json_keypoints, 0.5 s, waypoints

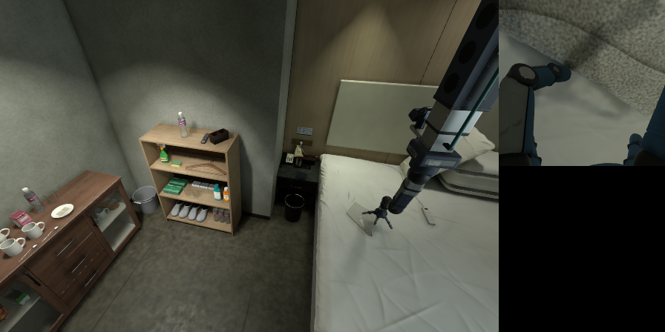R 286 -81 15, 0 0 -100, 84 -54 0, 128, tips 0 -29 146, 114 0 129, 0 115 128, -115 0 129. Base. Camera -1120 769 1529, 79 13 -60, 16 -99 0
{"arm": {"points": [285.6, -80.9, 135.4, 224.1, -40.5, 15.3, 348.0, -121.0, 15.6], "thumb": [0.0, -28.5, 146.4], "index": [114.3, 0.2, 128.9], "middle": [-0.2, 115.2, 127.9], "ring": [-114.8, -0.2, 128.8]}, "base": [0.0, 0.0, 0.000]}

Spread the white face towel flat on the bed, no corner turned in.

{"arm": {"points": [262.9, -64.2, 175.4, 235.3, -20.1, 55.4, 290.7, -108.5, 55.5], "thumb": [0.0, -28.4, 146.4], "index": [115.1, 0.3, 128.6], "middle": [-0.2, 70.6, 146.2], "ring": [-114.8, -0.2, 128.7]}, "base": [-0.3, -0.2, 0.000]}
